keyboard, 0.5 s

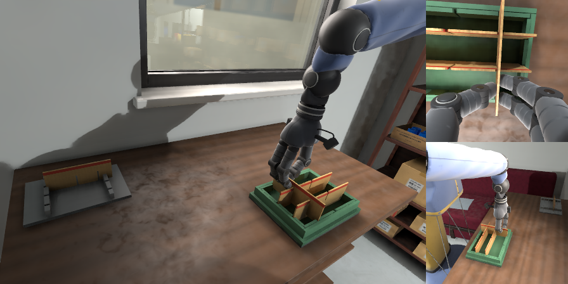R 239 358 519, -4 100 -2, -85 -4 -52, 0, tips 0 -10 176, 15 10 178, -15 11 177. Camera 447, 5 46 88, 99 -11 0

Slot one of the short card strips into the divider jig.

> f10
